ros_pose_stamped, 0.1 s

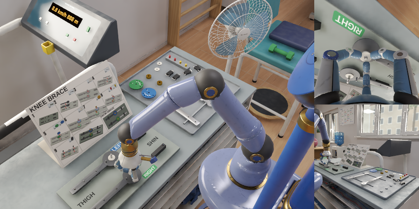R 413 296 53, 0 0 -100, 0 100 0, 23, tips 0 -21 132, 16 9 132, -17 9 132. Base. Camera -87 742 1138, 44 -53 -72, -76 -65 1
pose: {position: {x: 0.4126, y: 0.2959, z: 0.0534}, orientation: {x: 0.000, y: -1.000, z: 0.001, w: 0.000}}
gripper: {position: 0.0233}
thumb: {thumb_x: 0.0000, thumb_y: -0.0209, thumb_z: 0.1319}
index: {index_x: 0.0158, index_y: 0.0089, index_z: 0.1322}
middle: {middle_x: -0.0175, middle_y: 0.0095, middle_z: 0.1323}
base: {forward: 0.0000, left: 0.0000, turn_left: 0.000}

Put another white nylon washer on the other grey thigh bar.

pose: {position: {x: 0.4127, y: 0.2958, z: 0.0534}, orientation: {x: 0.000, y: -1.000, z: 0.000, w: 0.000}}
gripper: {position: 0.0084}
thumb: {thumb_x: 0.0000, thumb_y: -0.0190, thumb_z: 0.1311}
index: {index_x: 0.0130, index_y: 0.0068, index_z: 0.1301}
middle: {middle_x: -0.0145, middle_y: 0.0076, middle_z: 0.1300}
base: {forward: 0.0001, left: -0.0001, turn_left: 0.000}
